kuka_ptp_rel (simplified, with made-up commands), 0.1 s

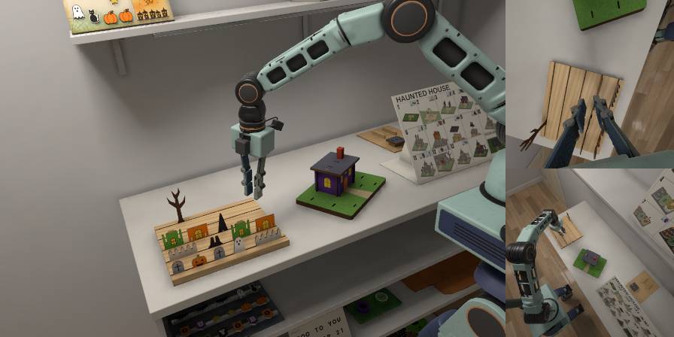R joints -56 41 -6 77 1 56 113, 421 474 148, 10 5 -99, -88 -46 -11, 20. Torso joints 388. Base. Camera -416 805 650, 83 -33 -44, -41 -90 -10

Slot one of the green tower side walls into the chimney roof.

PTP_REL {A1 -0.97, A2 2.14, A3 -0.68, A4 -3.34, A5 0.93, A6 2.25, A7 4.31}
